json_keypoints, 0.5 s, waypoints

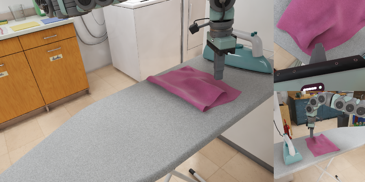R 787 180 934, 6 2 -100, -71 70 -3, 0. Base. Camera 1023 -458 1302, -60 60 -54, 75 66 -10
{"arm": {"points": [780.1, 177.6, 1053.8, 794.2, 172.5, 934.3, 780.0, 186.6, 933.7]}, "base": [0.0, 0.0, 0.000]}

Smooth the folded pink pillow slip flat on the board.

{"arm": {"points": [779.3, 164.0, 1025.3, 789.5, 159.0, 905.4, 772.5, 169.6, 905.2]}}
